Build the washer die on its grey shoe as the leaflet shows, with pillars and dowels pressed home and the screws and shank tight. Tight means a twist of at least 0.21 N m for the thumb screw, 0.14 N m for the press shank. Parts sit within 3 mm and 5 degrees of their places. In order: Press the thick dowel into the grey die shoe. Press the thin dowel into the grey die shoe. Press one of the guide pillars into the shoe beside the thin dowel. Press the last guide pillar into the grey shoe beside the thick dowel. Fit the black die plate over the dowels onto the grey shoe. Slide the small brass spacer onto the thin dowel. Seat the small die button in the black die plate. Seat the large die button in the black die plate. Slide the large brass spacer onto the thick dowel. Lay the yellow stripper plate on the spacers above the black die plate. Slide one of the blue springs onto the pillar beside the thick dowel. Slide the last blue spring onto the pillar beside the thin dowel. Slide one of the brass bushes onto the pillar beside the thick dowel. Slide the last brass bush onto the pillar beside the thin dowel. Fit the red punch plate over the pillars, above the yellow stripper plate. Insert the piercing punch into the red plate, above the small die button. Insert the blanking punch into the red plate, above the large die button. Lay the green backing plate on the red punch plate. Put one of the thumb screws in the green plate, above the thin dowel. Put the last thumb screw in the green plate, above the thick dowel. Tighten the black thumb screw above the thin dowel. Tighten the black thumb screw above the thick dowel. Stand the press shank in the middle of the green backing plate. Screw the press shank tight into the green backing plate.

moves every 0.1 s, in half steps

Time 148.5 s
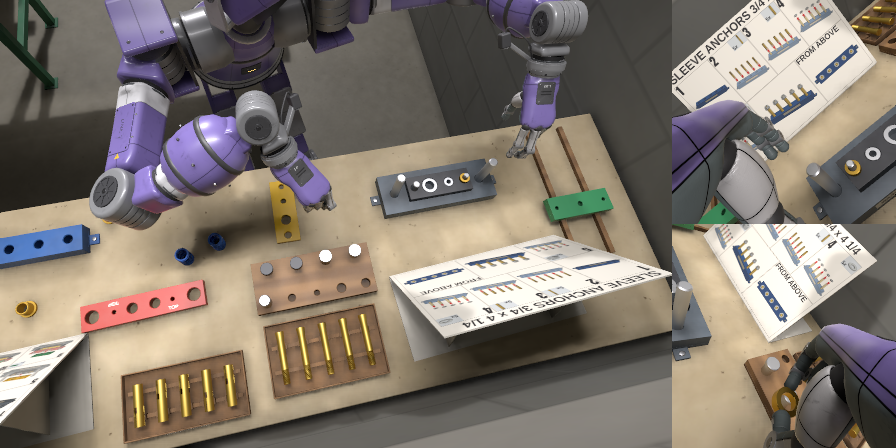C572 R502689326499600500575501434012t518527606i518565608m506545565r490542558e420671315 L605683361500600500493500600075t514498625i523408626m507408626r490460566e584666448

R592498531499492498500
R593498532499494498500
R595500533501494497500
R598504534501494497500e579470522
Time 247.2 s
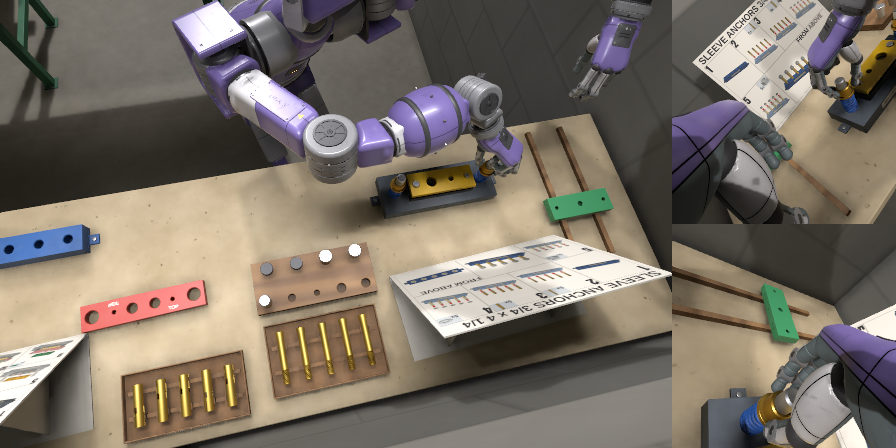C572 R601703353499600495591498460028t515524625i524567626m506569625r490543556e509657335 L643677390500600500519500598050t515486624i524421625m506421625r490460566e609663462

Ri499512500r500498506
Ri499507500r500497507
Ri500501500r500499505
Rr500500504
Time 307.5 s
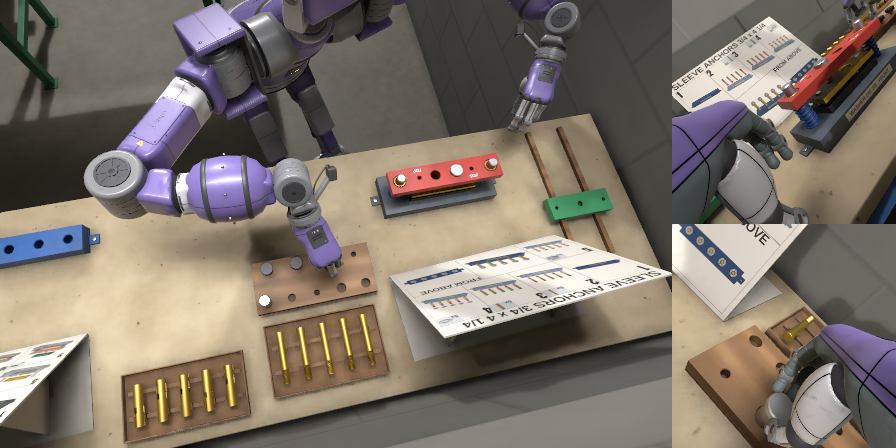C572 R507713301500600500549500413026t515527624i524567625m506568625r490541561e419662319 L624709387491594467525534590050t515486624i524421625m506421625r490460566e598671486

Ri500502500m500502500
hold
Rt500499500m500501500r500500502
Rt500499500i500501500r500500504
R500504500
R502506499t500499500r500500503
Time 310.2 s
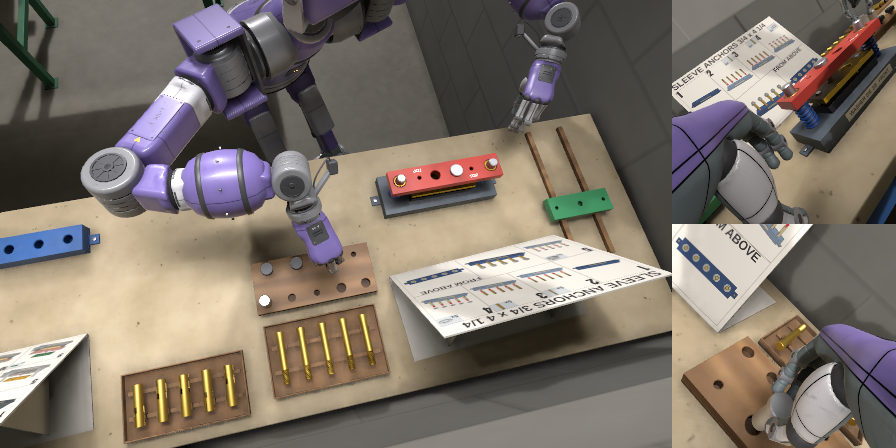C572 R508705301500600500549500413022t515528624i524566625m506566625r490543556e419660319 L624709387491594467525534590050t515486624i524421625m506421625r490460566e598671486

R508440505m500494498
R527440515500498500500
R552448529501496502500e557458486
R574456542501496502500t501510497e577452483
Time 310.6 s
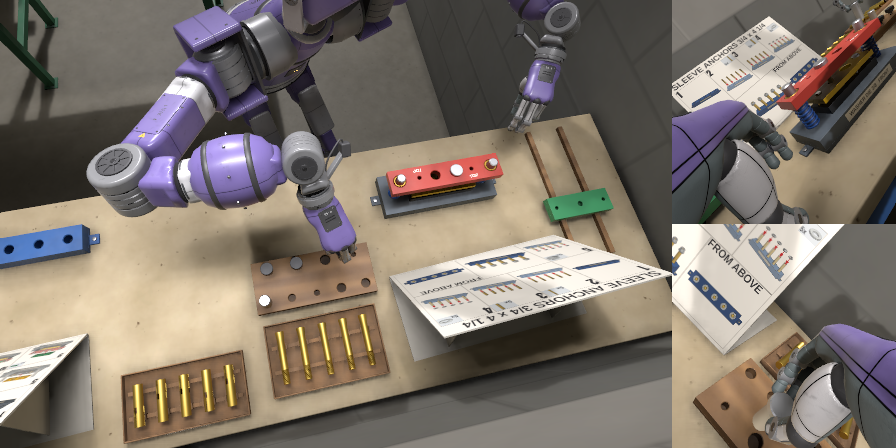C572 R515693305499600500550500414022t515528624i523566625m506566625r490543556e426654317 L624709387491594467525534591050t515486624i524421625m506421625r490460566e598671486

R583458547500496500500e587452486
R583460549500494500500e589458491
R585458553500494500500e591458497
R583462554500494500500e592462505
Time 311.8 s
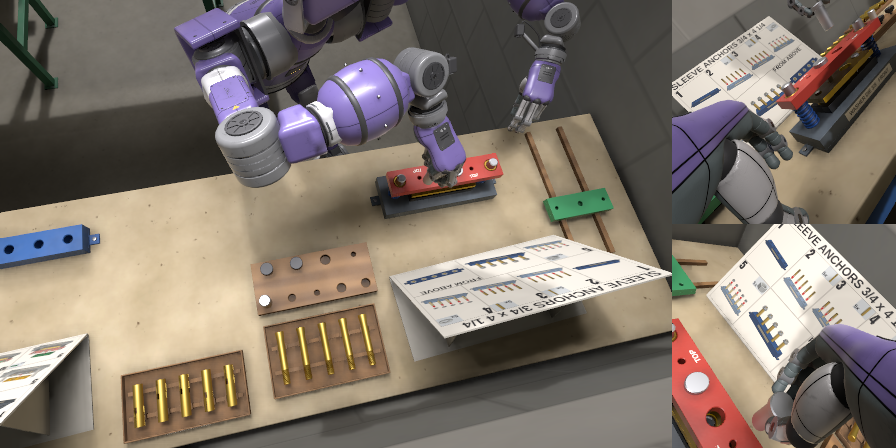C572 R563681340499600499561500421022t515529624i523566625m506566625r490543556e479636324 L624710387491594467525534591050t515486624i524421625m506421625r490460566e598671486

R546514546501494497500
R529518531502496499500
R517522515
R507524506
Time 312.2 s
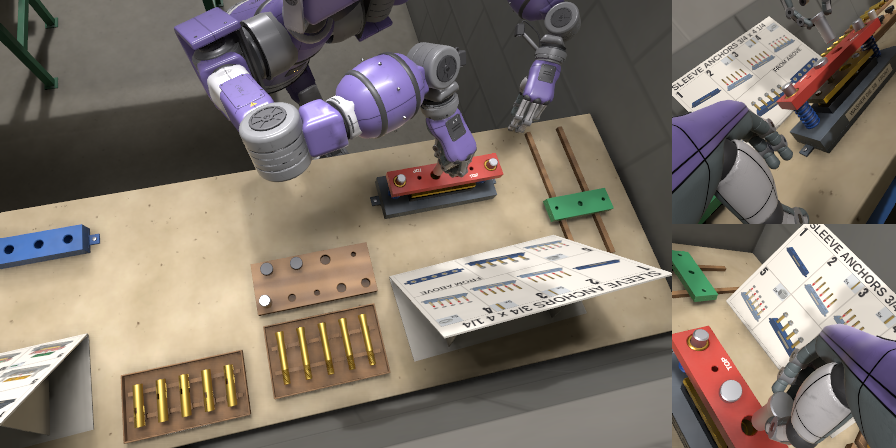C572 R569685346499600500563501422022t515529624i523566625m506566625r490543556e487637327 L624709387491594467525534590050t515486624i524421625m506421625r490460566e598671486

R501528502
R500522500t499509498i500496499
hold
hold
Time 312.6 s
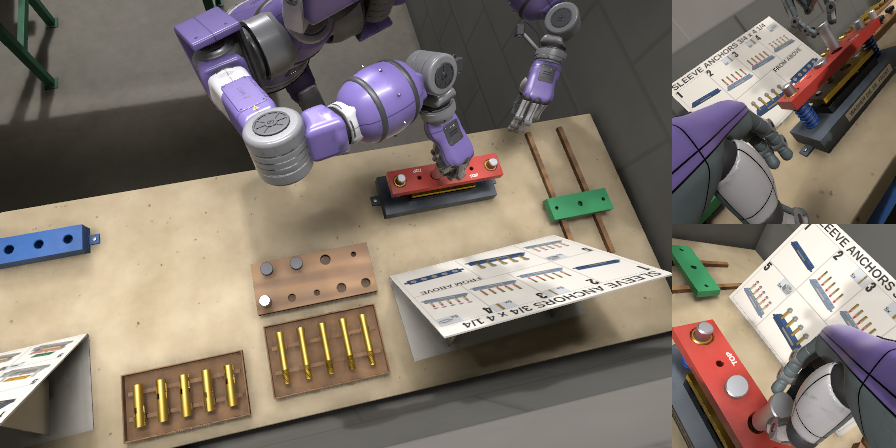C572 R569689346499600500563501422022t514528624i524565625m506566625r490543556e488639326 L624709387491594467525534590050t515486624i524421625m506421625r490460566e598671486

hold
R498500501
R499504503
hold
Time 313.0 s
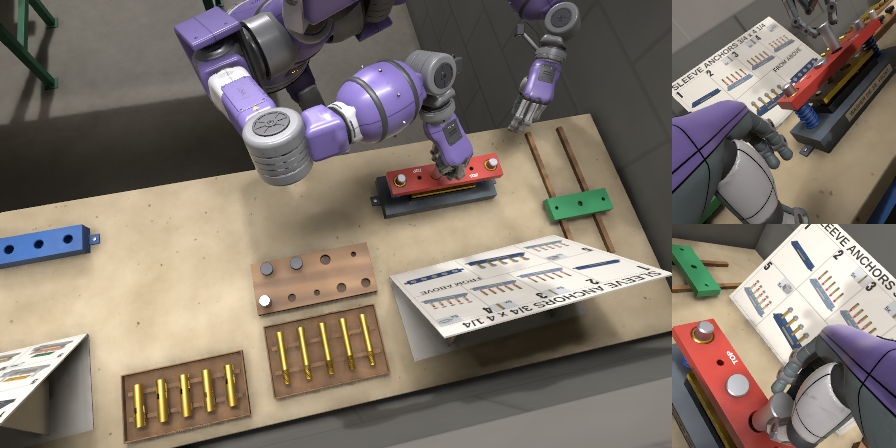C572 R569689346499600500563501422022t514528624i524565625m506566625r490543556e488639326 L624709387491594467525534590050t515486624i524421625m506421625r490460566e598671486

Rt501510497
hold
hold
R502500499
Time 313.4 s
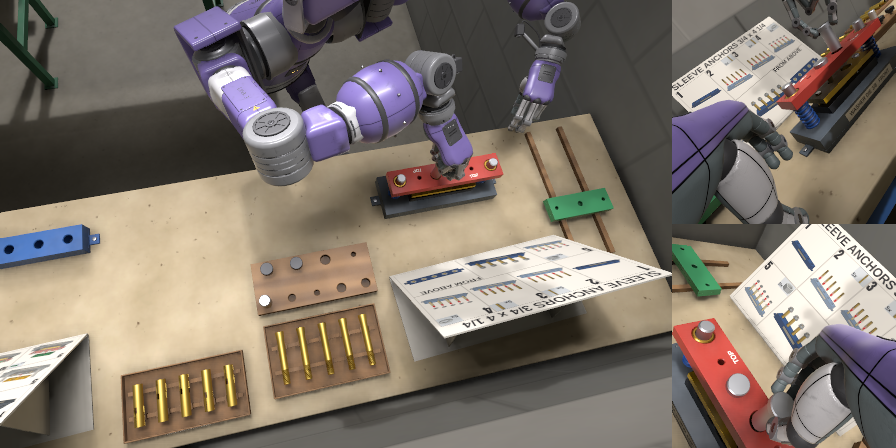C572 R569689346499600500563501422022t514529624i524565625m506566625r490543556e488639326 L624709387491594467525534590050t515486624i524421625m506421625r490460566e598671486

R502502499
R502506499
R502508499
R500510500
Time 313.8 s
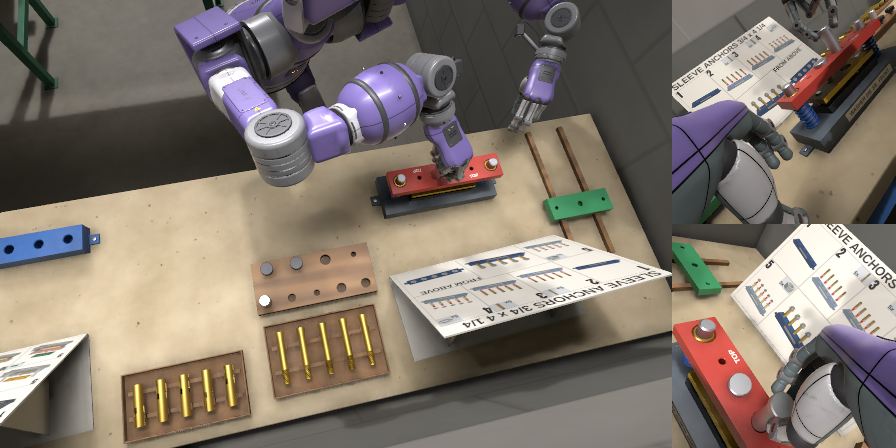C572 R569690346499600500563501422022t514529624i524565625m506566625r490543556e489640326 L624709387491594467525534590050t515486624i524421625m506421625r490460566e598671486

R500508500
R500504500
hold
hold
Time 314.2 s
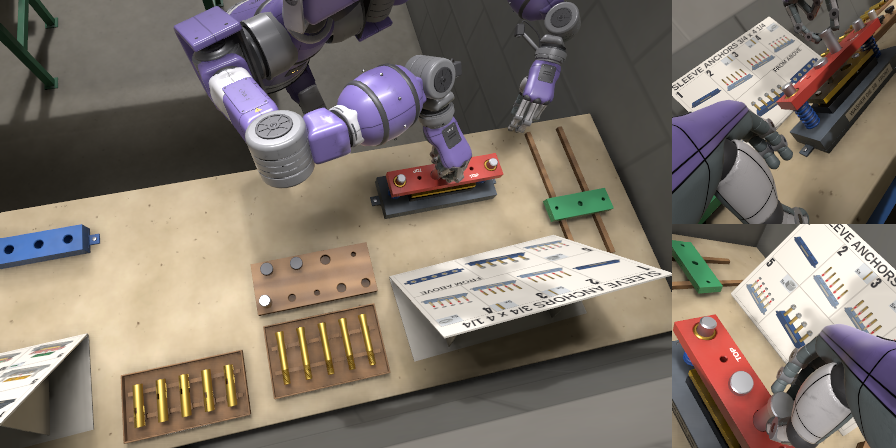C572 R569692346499600500563501422022t514529624i524565625m506566625r490543556e489640326 L624709387491594467525534590050t515486624i524421625m506421625r490460566e598671486

R500506500
R498514501
R498518501
R500520500t502510498
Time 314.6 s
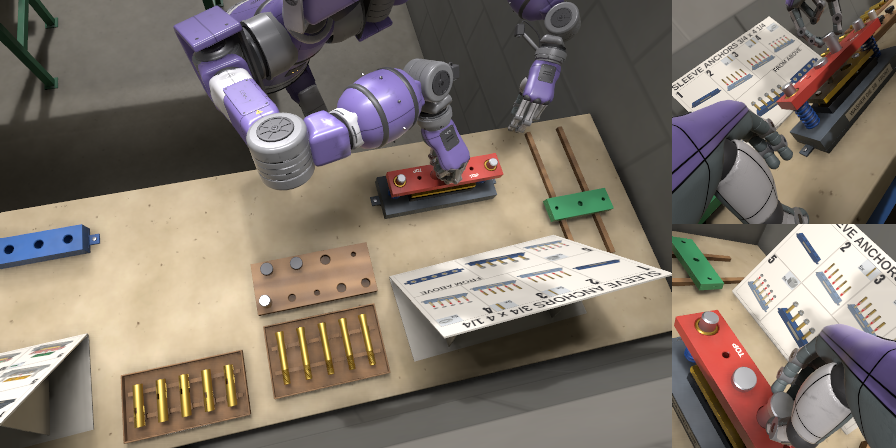C572 R569695346499600500563501422022t514529624i524565625m506566625r490543556e489641325 L624709387491594467525534590050t515486624i524421625m506421625r490460566e598671486

R500520500
R500520500
R500516500
R500514500
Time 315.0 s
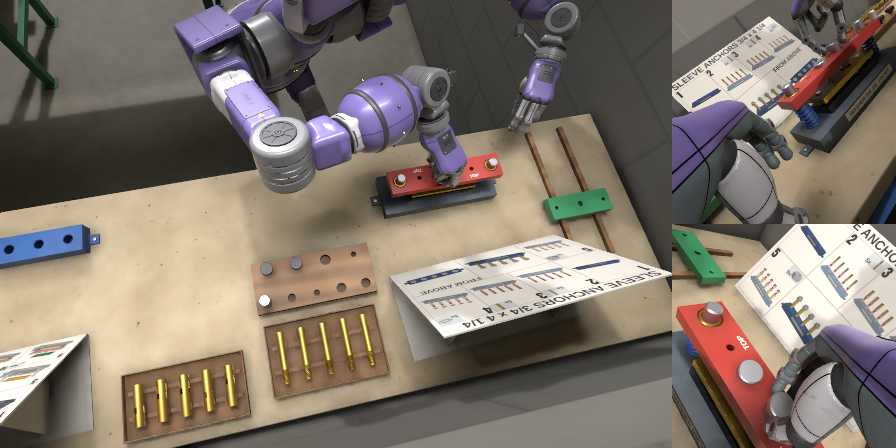C572 R569698346499600500563501422022t515529624i524565625m506566625r490543556e489644325 L624709387491594467525534590050t515486624i524421625m506421625r490460566e598671486

R500508500
hold
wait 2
R500500500
R500502500
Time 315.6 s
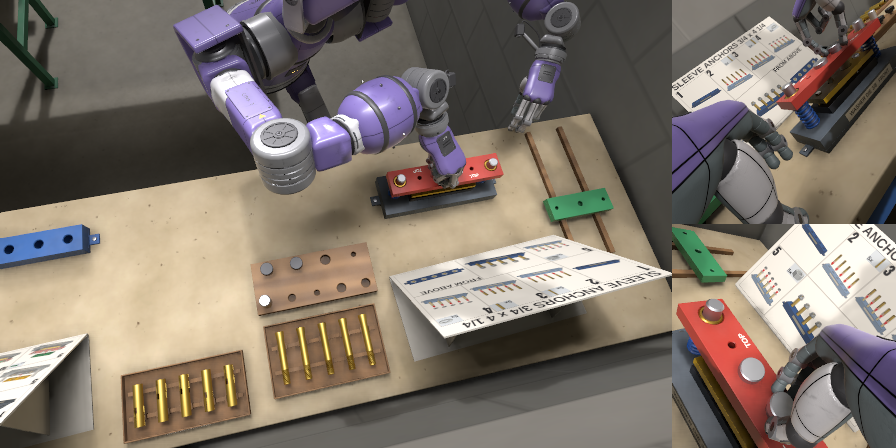C572 R569700346499600500563501422022t515529624i524565625m506566625r490543556e490644325 L624709387491594467525534590050t515486624i524421625m506421625r490460566e598671486

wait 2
R500502500t500507498i499497499m500496498
Rt500502500i500499500m500499500
R500500500t500499500i500501500m500501500
Rt500499500i500502500m500501500
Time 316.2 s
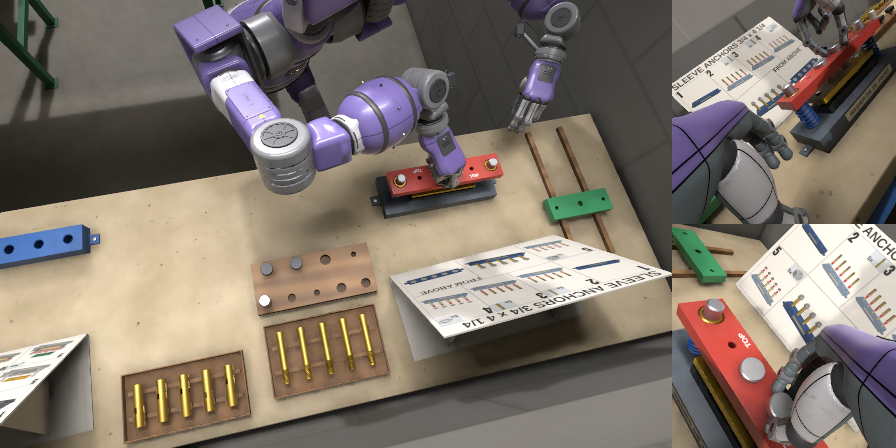C572 R569700346499600500563501422024t515527624i524566625m506566625r490543556e490644325 L624709387491594467525534590050t515486624i524421625m506421625r490460566e598671486

Rt500498500i500502500m500502500
Rt500498500i500503500m500503500
Rt500496500i500503500m500504500
Rt500497500
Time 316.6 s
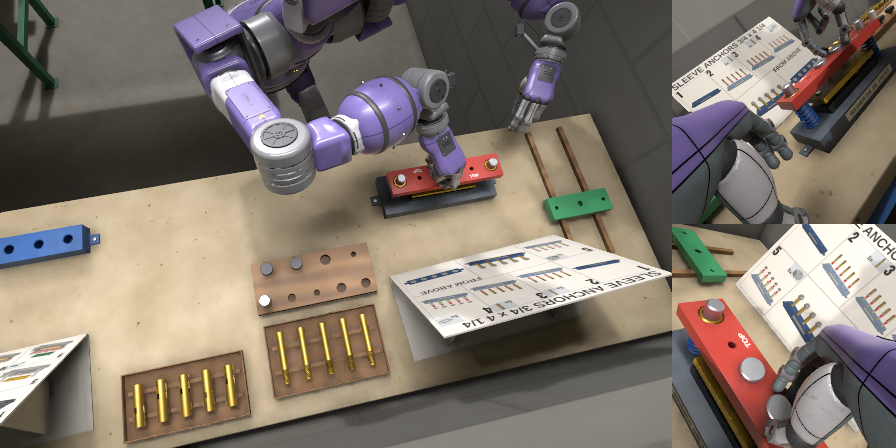C572 R569700346499600500563501422029t515525624i524569625m506570625r490543556e490644325 L624709387491594467525534590050t515486624i524421625m506421625r490460566e598671486

hold
hold
Rt500498500i500503500m500502500r500499501
R500498500t500494500i500506500m500505500r500499505
Rr500497506
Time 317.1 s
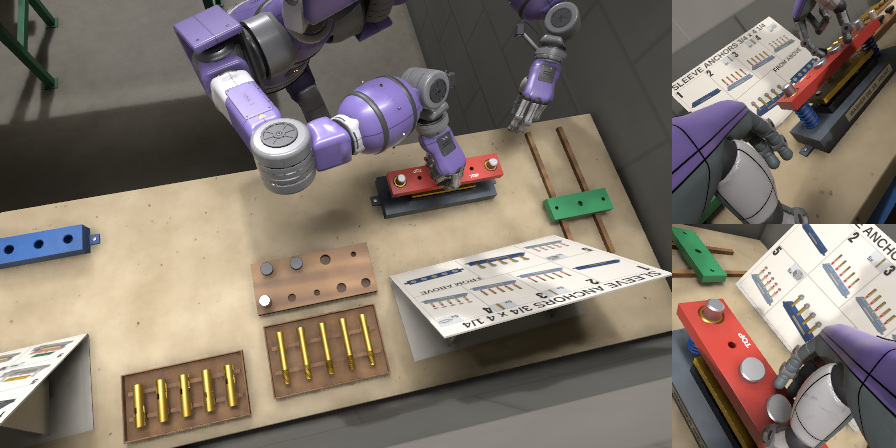C572 R569700346499600500563501422037t515521624i524573625m506573625r490542558e490644325 L624709387491594467525534590050t515486624i524421625m506421625r490460566e598671486

R500496500r500498507
R500498500r500499505
hold
Rr500500502
R500498500 L502500499t500501500i500499500m500499500
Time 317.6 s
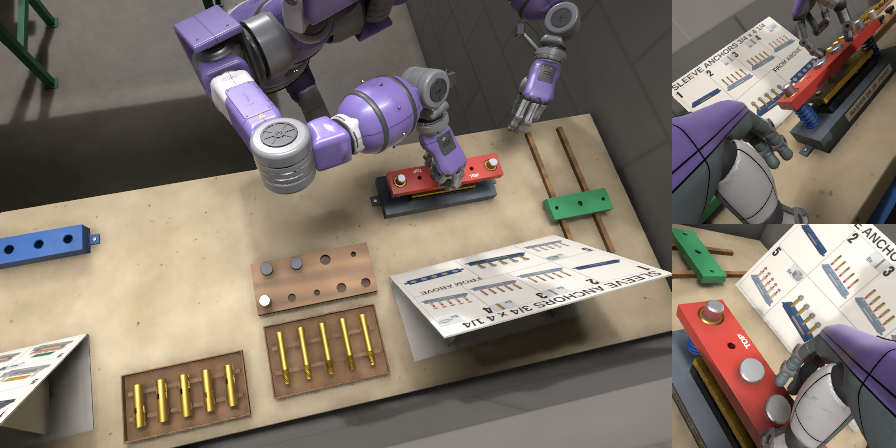C572 R569699346499600500563501422043t515518624i524576625m506576625r490540565e490644325 L624709387491594467525534590050t515486624i524421625m506421625r490460566e598671486

R502486499 L507498491502496499500
R502472499 L515494479504492500500t500502500i500498500m500497500
R499460498 L527490464508488499500t500503500i500497500
R492458495 L538488453512484498500
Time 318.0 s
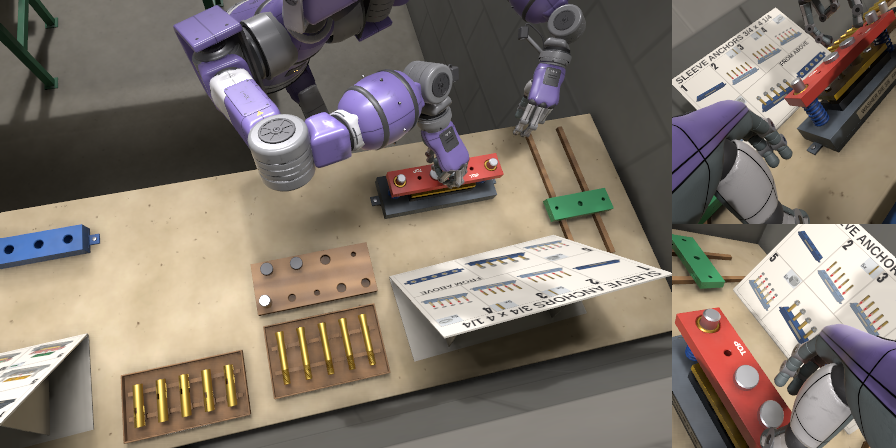C572 R569694346499600500563501422043t515517624i524576625m506576625r490540566e489642325 L627709383493595470521531593054t515488624i524419625m506419625r490460566e601671483

R476464482500502500500 L548486441514478499500t500504500i500496500m500496500
R458476469500504500500e454484486 L553486437516476498500t500502500i500498500m500498500
R439486453500506500500e433490477 L555486431516476496500t500505500i500495500m500494500
R424492442500508500500e417498470 L555486427516476496500t500502500i500498500m500498500
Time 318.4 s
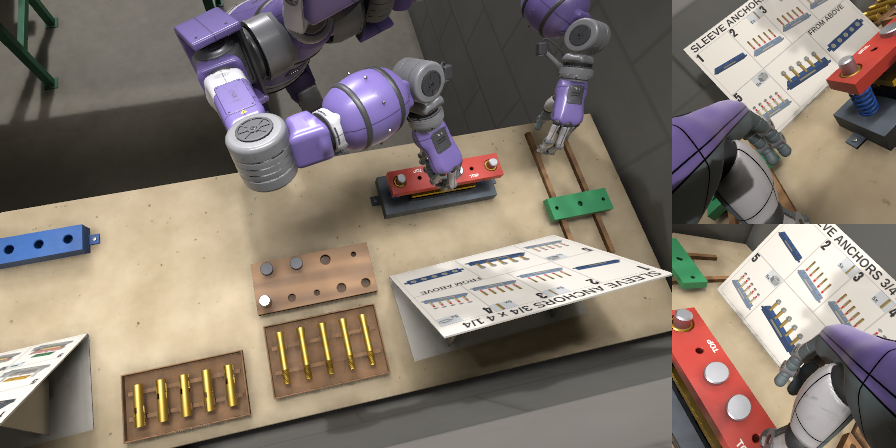C572 R561689340500600500561500421043t515517624i524576625m506576625r490540566e480639322 L638706371497598480506520598061t515491624i524415625m506415625r490460566e607673468

R416496438500510500500 L553488426514478499500t500505500i500495500m500495500
R411498438500510500500 L553494426514480499500t500502500i500498500m500498500
R410504439501508502500 L557502426514482499500t500504500i500496500m500496500e511486395
R413506442501508502500 L557506426512484498500i500498500m500498500e504486389
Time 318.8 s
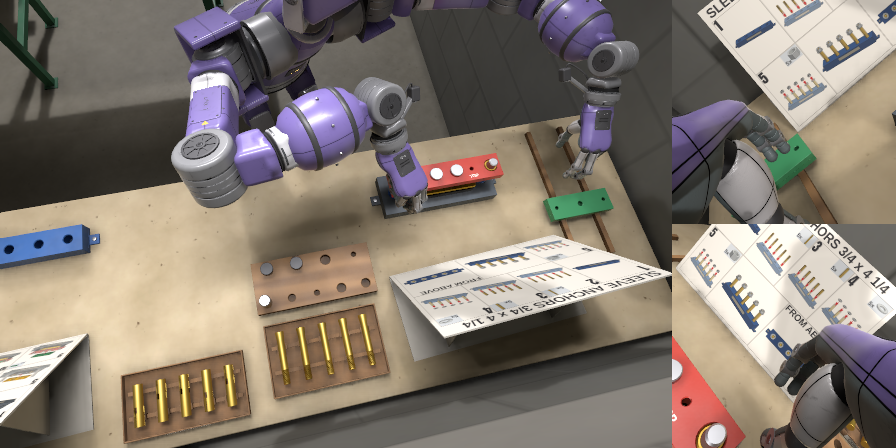C572 R544688327500600500556500417043t515517624i524576625m506576625r490540566e460641317 L649705356499599490492510599070t515495624i524411625m506411625r490460566e611671447

R412512446501508502500 L555506425510486498500t500504500i500497500m500497500e495484382
R415518452499508503500 L548508430510488498500e485488379
R443514469 L531504453507492497500e486500413
R476504488500502500500 L512502480504496499500e491516461
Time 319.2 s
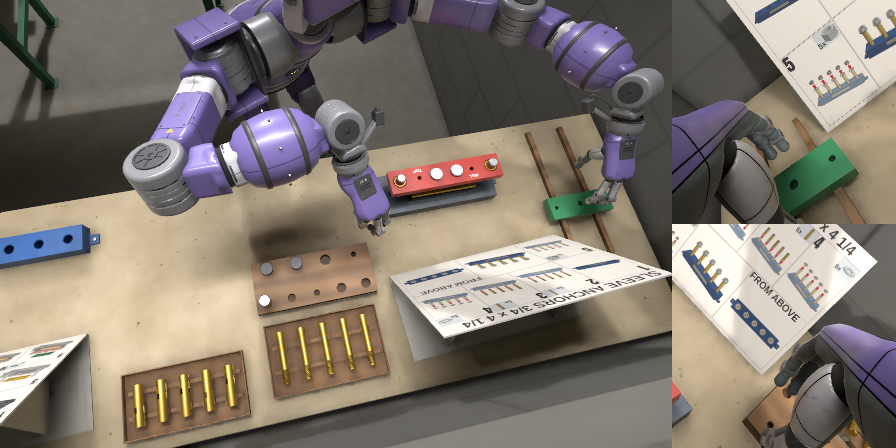C572 R527691318499600500552500414043t515517624i524576625m506576625r490540566e443646315 L658706343500600497485503599076t515499624i524408625m506408625r490460566e609669424

L506500500499498498500e499522492
L503502503e498526494
Le497526493
Le496524489
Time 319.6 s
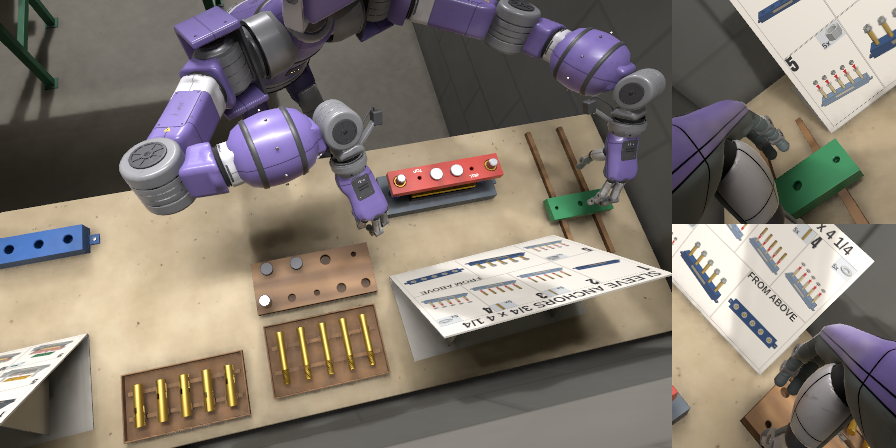C572 R527691318500600500552500414043t515517624i524576625m506576625r490540566e442645315 L659706343500600496484504599076t515499624i524408625m506408625r490460566e609674422

Le495526487
Le494522485
Le493524483
Le493522481
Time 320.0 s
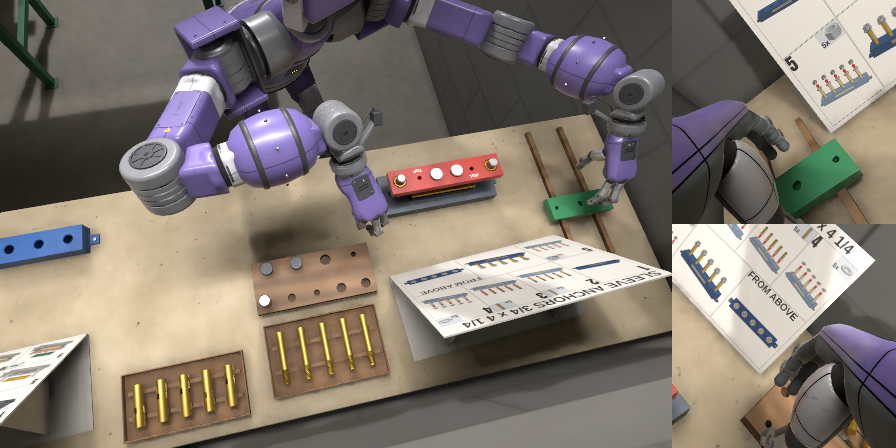C572 R527691318500600500552500414043t515517624i524576625m506576625r490540566e442646315 L659706343501600496484504599076t515499624i524408625m506408625r490460566e608679419

Le493520481
R492502495500502500500 L504502494t500501500i500499500m500499500e490510474
R463508478500504500500 L514506480504496500500
R435516461500506500500 L523510465506494500500
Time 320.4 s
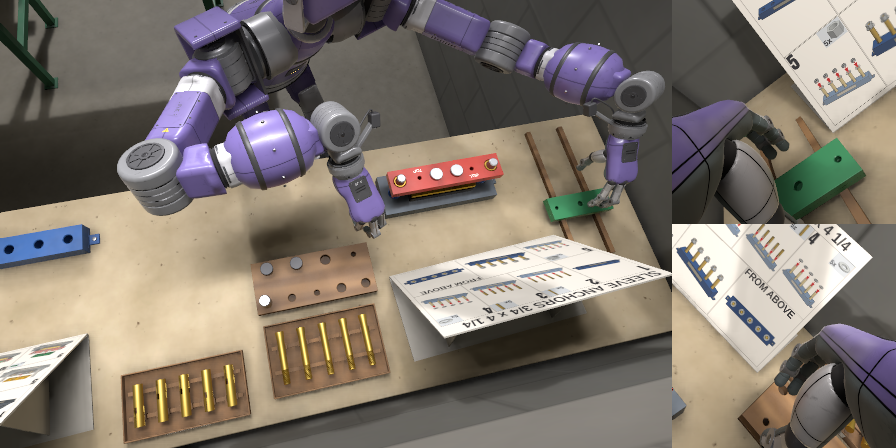C572 R525691316500600500550500414043t515517624i524576625m506576625r490540566e439647316 L660707342500600497483503598078t515500624i524407626m506407625r490460566e605680414

R419520452500508500500 L521512466506494500500
R418520455500508500500 L513518478e465420438
R415520454500508500500e412534528 L507528491e478458466
R410520451501508502500e411534535 L505538496501498497500e495508491
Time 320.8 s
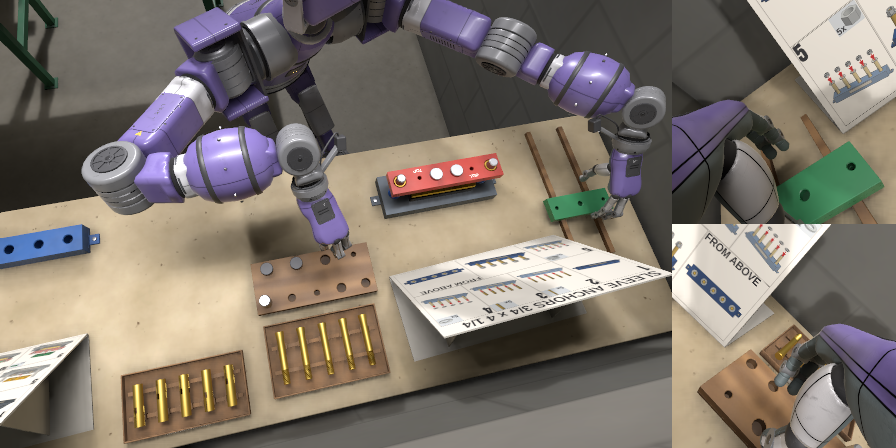C572 R508696307500600500546500411043t515517624i524576625m506576625r490540566e421655319 L662711337500600500480500598078t515500624i524407625m506407625r490460566e599666401

R417520453500508500500 L503536497e507532506
R431526460500506500500 L502534499e507534508
R453530473498504501500 L502520499e504522505
R471536486 L500510500
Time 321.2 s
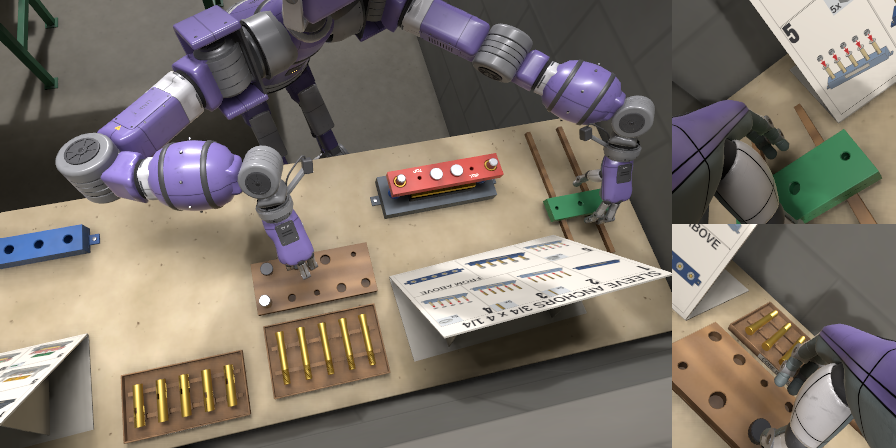C572 R493701298500600500542500409043t515517624i524576625m506576625r490540566e407661326 L663717337500600500480500598078t515500624i524407625m506407625r490460566e600672402

R484542493
R495546498
R498546501
R499540503
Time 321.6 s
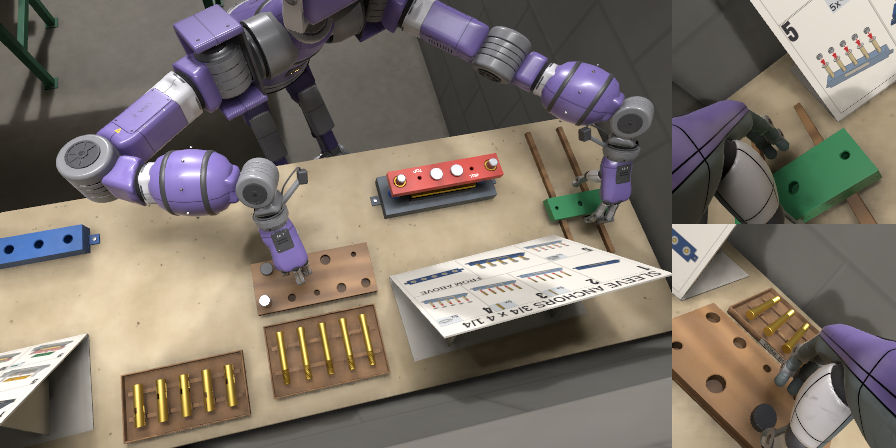C572 R491709297499600500541500409043t515517624i524576625m506576625r490540566e405665327 L663717337501600500480500598078t515500624i524407625m506407625r490460566e601674403

R501526502
R500512500
hold
hold
L500502500t500499500
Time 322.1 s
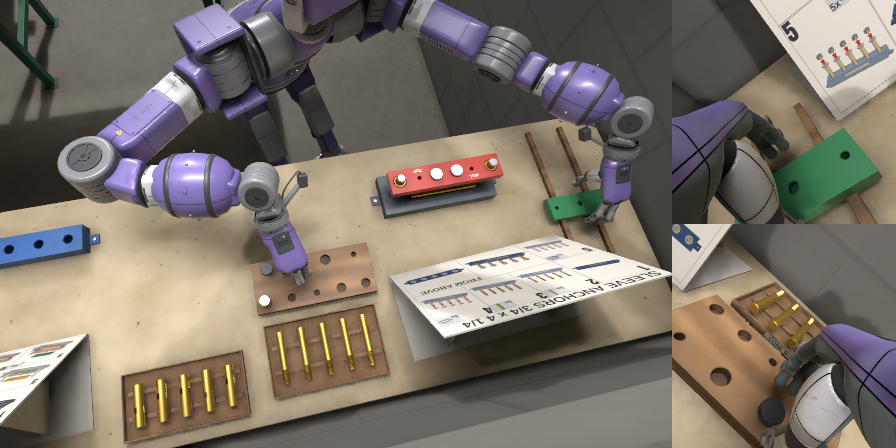C572 R491713298499600499541500409043t515517624i524576625m506576625r490540566e405666327 L663717337500600500480500598078t515500624i524407625m506407625r490460566e601674403

L502510499t500497500i499501500m500501500e493482488
L503520501t501492501i499503500m500503500r500500498e492482484
L500526500t500496500i500504500m500505500r499500500e498504494
L498528501t500496500i500502500m500502500r499500500e505528507
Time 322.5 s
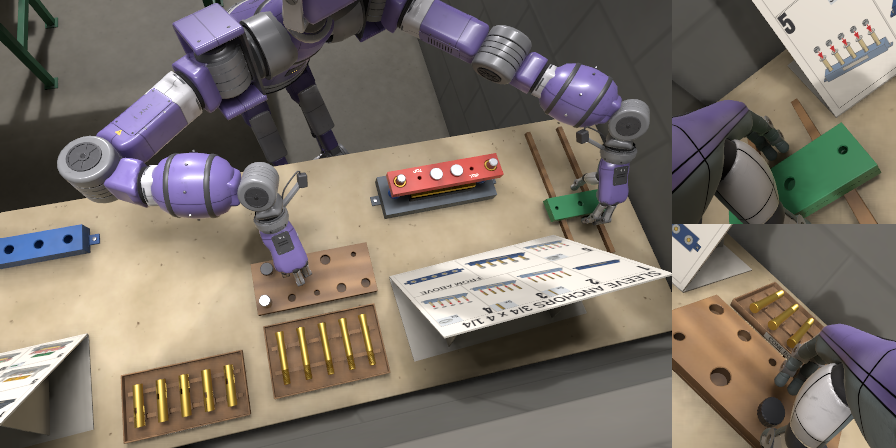C572 R491713298499600500541500409043t515517624i524576625m506576625r490540566e405666327 L663721337500600500480500598069t515494625i523410625m506410625r490460565e600673402

L501516502t500501500i500501500m500502500r500500501e505524509
Lt500501500i500501500e503510503
hold
hold
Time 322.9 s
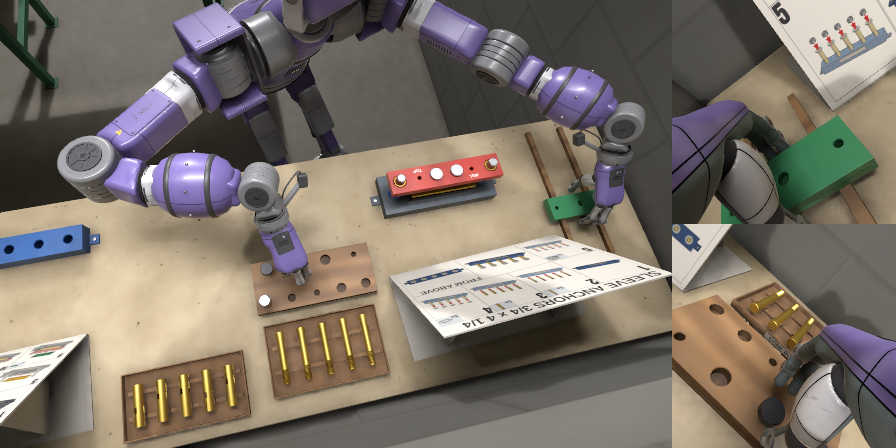C572 R491713298499600500541500409043t515517624i524576625m506576625r490540566e405666327 L663723337500600500479500598068t515495625i524411625m506411625r490460566e600676403

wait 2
Lt500495500i500505500m500506500
Lt500490500i500511500m500511500
Lt500489500i500512500m500512500
Lt500491500i500505500m500505500
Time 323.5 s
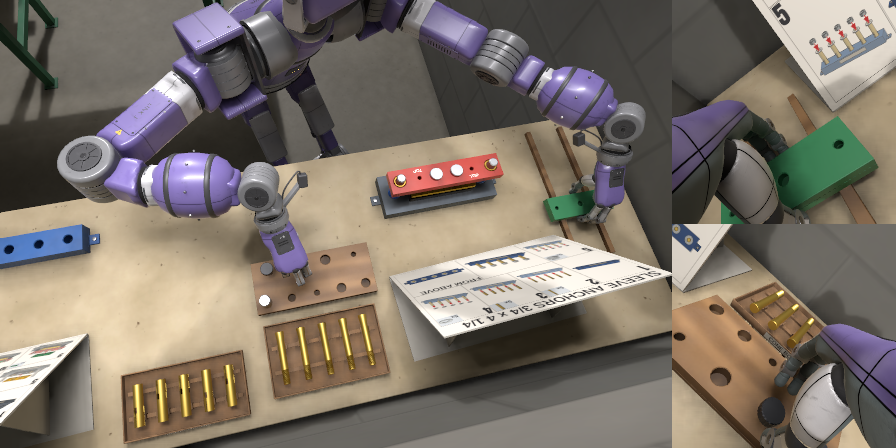C572 R491713298499600500541500409043t515517624i524576625m506576625r490540566e405666327 L663723337501600500480500598053t515487625i524419626m506419626r490460566e600676403

Lt500496500i500502500m500503499
Lt501483497i499508499m500508497r500500497
Lt502471494i499514498m500515496
Lt502469493i499516498m500516496r500500497
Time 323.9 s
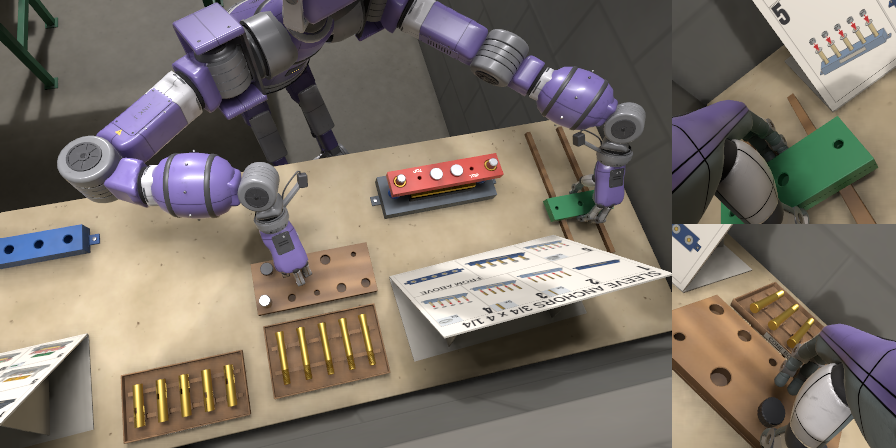C572 R491713298499600500541500409043t515517624i524576625m506576625r490540566e405666327 L663723337500600500480500598051t515485624i524420626m506420625r490460563e600676403

Lt503467492i499519497m500519495r500500497
hold
Lr500500497
Lr500499497
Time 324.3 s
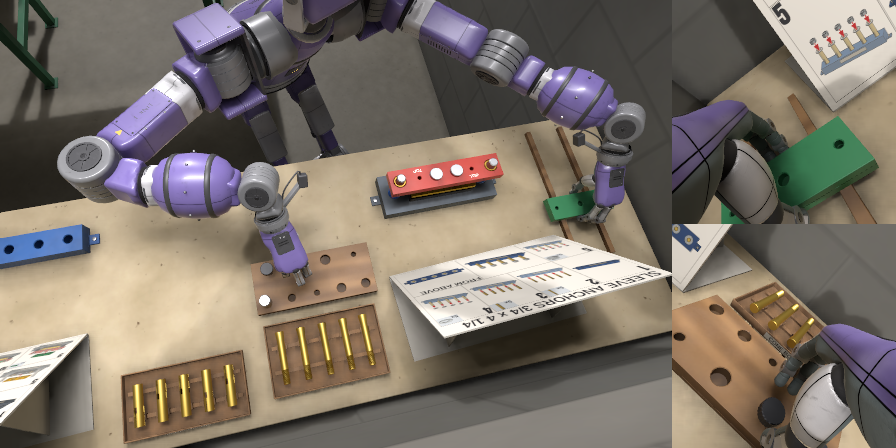C572 R491713298499600500541500409043t515517624i524576625m506576625r490540566e405666327 L663723337500600500479500598050t515485625i524420626m507420625r490460560e600676403

hold
L500496500t502468492i498518497r500499498
L500490500
L500482500t502469492m499518496r500499498
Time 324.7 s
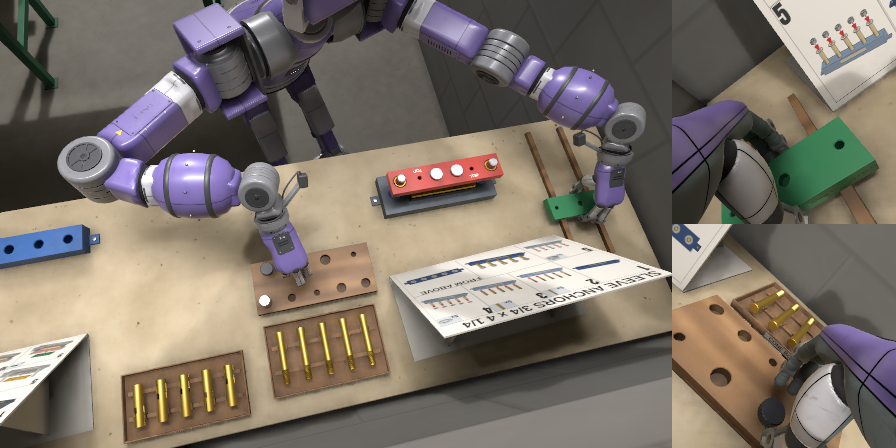C572 R491713298499600500541500409043t515517624i524576625m506576625r490540566e405666327 L663723337500600501479500598050t515485625i524420626m507420625r490459557e600675403

L500474500
L500468500t502470493i498516497m499517496r500499499
L498468501t502471493i498515497m500516495
L498470501t502472494i499514498m500515496
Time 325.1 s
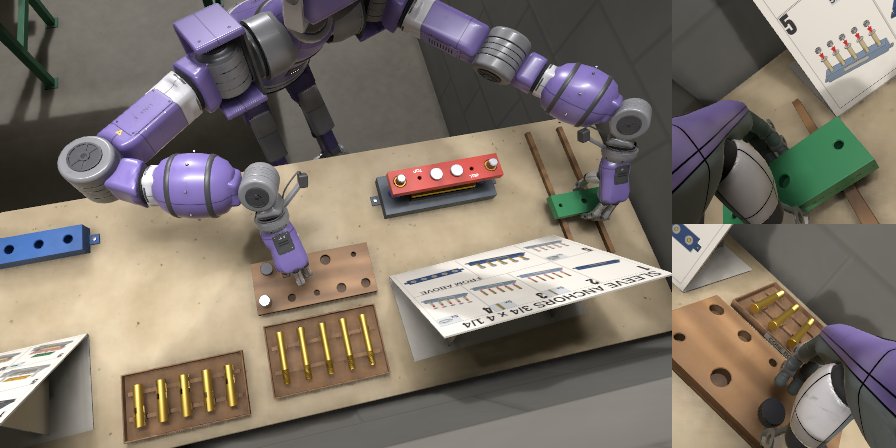C572 R491713298499600500541500409043t515517624i524576625m506576625r490540566e405666327 L663719337500600500479500598050t515486625i523421625m506421626r490457556e601674403

L498478501t502473494m500514496
Lt502474494i499513498
Lt502475495
Lm499513496
